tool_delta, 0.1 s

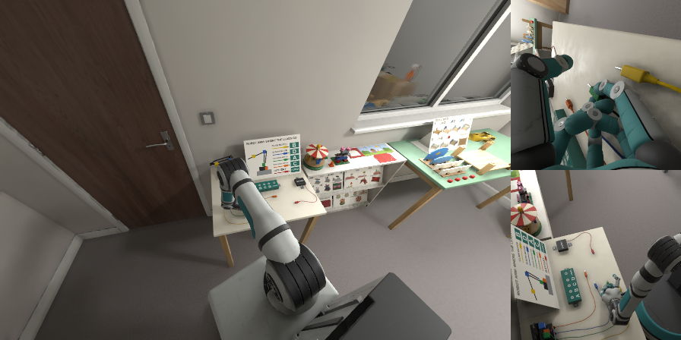R 57 950 582, 85 53 10, -49 69 54, 46, tips 0 -61 146, 10 -6 147, -12 -18 91, -8 8 147, 14 5 119. Base. Camera 965, 0 71 71, 100 0 0

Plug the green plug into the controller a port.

R499499499500500500485t500501500i488507492m500501502r511491492l502501497
